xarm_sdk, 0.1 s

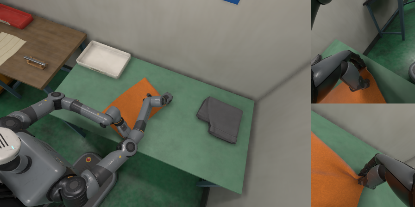R 825 -205 26, 9 -1 -100, 99 -13 9, 0, tips 16 35 124, 24 51 125, 6 52 124, -13 47 121. L 439 -141 18, 0 1 -100, 13 99 1, 41, tips 17 -22 122, 26 -78 124, 6 -81 123, -15 -76 121. Base. Camera 264 -420 1162, 39 20 -90, 59 -80 8
right.set_servo_cartesian([825.2, -204.8, 25.6, 174.8, -0.3, 82.4])
right.set_gripper_position(2)
right.move_thumb(16.2, 34.6, 124.3)
right.move_index(23.8, 50.9, 124.9)
right.move_middle(5.6, 51.9, 123.7)
right.move_ring(-12.6, 47.5, 120.7)
left.set_servo_cartesian([439.5, -140.9, 18.2, 179.2, -0.1, 172.6])
left.set_gripper_position(367)
left.move_thumb(17.2, -21.5, 122.3)
left.move_index(26.4, -78.4, 123.7)
left.move_middle(5.6, -80.6, 123.4)
left.move_ring(-15.2, -75.8, 121.0)
base.move(0.0, 0.0, 0.0)

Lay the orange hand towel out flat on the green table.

right.set_servo_cartesian([825.4, -204.9, 25.0, 174.9, -0.3, 82.4])
right.set_gripper_position(0)
right.move_thumb(20.2, 65.9, 110.3)
right.move_index(21.9, 33.4, 116.5)
right.move_middle(5.6, 43.7, 120.1)
right.move_ring(-13.1, 47.9, 120.5)
left.set_servo_cartesian([439.4, -143.8, 17.1, 179.1, -0.2, 172.6])
left.set_gripper_position(84)
left.move_thumb(18.7, -43.3, 117.7)
left.move_index(25.4, -65.7, 122.6)
left.move_middle(5.6, -73.5, 123.5)
left.move_ring(-15.3, -75.4, 121.0)
base.move(-0.1, 0.0, 0.0)
